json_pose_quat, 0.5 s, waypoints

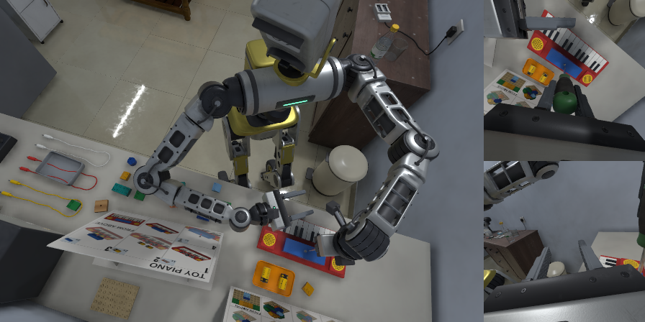R 367 -19 216, 0 100 -6, 100 0 0, 54. L 505 -22 252, 0 0 -100, 21 98 0, 33. Base. Camera 478 -294 937, -37 16 -92, 27 96 6
{"right": {"position": [0.367, -0.019, 0.216], "rotation": [0.486, -0.514, -0.516, -0.484], "gripper": 0.054}, "left": {"position": [0.505, -0.022, 0.252], "rotation": [0.000, -0.108, -0.994, 0.001], "gripper": 0.033}, "base": [0.000, 0.000, 0.000]}

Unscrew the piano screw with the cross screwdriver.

{"right": {"position": [0.367, -0.018, 0.216], "rotation": [0.486, -0.513, -0.516, -0.484]}, "left": {"position": [0.504, -0.023, 0.228], "rotation": [0.000, -0.106, -0.994, 0.001], "gripper": 0.023}}
